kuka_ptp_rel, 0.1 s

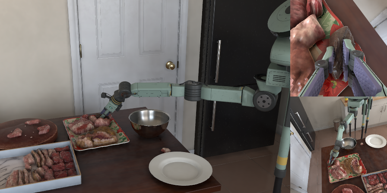R joints 0 88 -85 28 -123 60 23, 1076 151 33, 64 -11 -76, 14 -96 25, 13. Torso joints 580. Camera 78 1705 814, 40 -85 -34, -90 -43 1

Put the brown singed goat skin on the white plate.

PTP_REL {A1 0.77, A2 0.96, A3 0.15, A4 1.55, A5 0.20, A6 1.24, A7 0.26}
GRIP(8.4)
